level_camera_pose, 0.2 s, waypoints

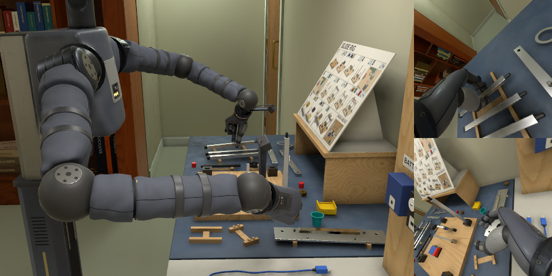R 143 420 842, -17 47 87, 97 24 6, 36, tips 15 22 124, 24 72 125, 6 73 125, -10 40 66, -21 39 60. L 105 501 1494, -17 99 -3, 14 -1 -99, 8, tips 15 -36 124, 24 -59 125, 6 -59 125, -10 -40 58, -21 -40 53. Base. Camera 1362, -1 30 95, 100 2 0
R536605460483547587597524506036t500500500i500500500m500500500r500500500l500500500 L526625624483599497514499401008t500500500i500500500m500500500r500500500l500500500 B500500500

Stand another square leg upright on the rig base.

R536605461483548586597524505035i500499501m500499500r500501499 L526623624483599497514500401000t501487496i499505498m499507496l500500499
